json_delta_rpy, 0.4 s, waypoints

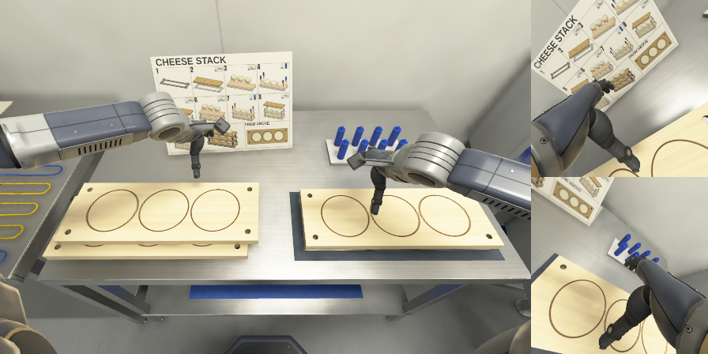R 481 -249 132, -4 0 -100, 100 -7 -4, 96, tips 15 -31 112, 21 123 112, 4 124 114, -13 125 110, -29 120 89. L 583 164 133, -4 0 -100, -100 7 4, 96, tips 15 30 112, 21 -123 112, 4 -124 114, -13 -124 110, -29 -121 89. Base. Head 0 52. Camera 110 0 636, 62 0 -78, 0 -100 0

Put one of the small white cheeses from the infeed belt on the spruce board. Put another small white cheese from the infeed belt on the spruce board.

{"right": {"position": {"x": 0.2, "y": 0.8, "z": 0.1}, "thumb": {"thumb_x": -1.0, "thumb_y": -0.5, "thumb_z": -0.2}, "index": {"index_x": -0.1, "index_y": 0.0, "index_z": -0.1}, "middle": {"middle_x": 0.0, "middle_y": 0.0, "middle_z": -0.1}, "ring": {"ring_x": 0.1, "ring_y": -0.3, "ring_z": 0.7}, "little": {"little_x": 0.0, "little_y": -0.1, "little_z": 0.2}}, "left": {"position": {"x": 0.3, "y": 0.8, "z": -0.2}, "rotation": {"roll": -0.1, "pitch": 0.0, "yaw": 0.9}, "thumb": {"thumb_x": -0.1, "thumb_y": 0.0, "thumb_z": 0.0}, "middle": {"middle_x": 0.0, "middle_y": 0.0, "middle_z": -0.1}, "ring": {"ring_x": 0.0, "ring_y": 0.7, "ring_z": 0.6}, "little": {"little_x": 0.0, "little_y": -0.1, "little_z": 0.0}}, "base": {"forward": -16.6, "left": -10.1, "turn_left": -4.5}, "head": {"pan": 0.2, "tilt": 0.0}}
